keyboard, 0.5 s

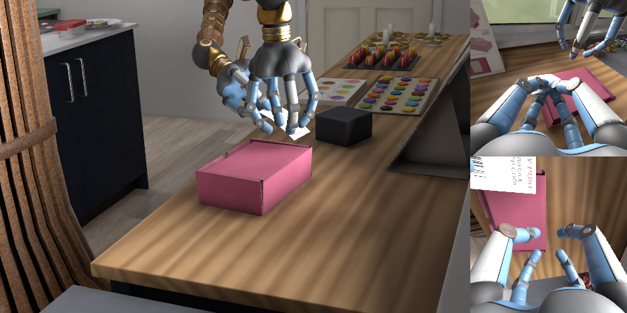R 86 430 1391, 6 100 -4, 25 -5 -97, 54, tips 0 -37 179, 37 0 178, 0 36 178, -37 0 179. L 60 448 1573, 54 34 -77, -35 -74 -57, 2, tips 0 11 178, 12 0 179, 0 -11 179, -11 0 179. Base. Camera 1411, -2 34 94, 100 5 0

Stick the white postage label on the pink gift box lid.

L> a41 f9 s63 q3 x2
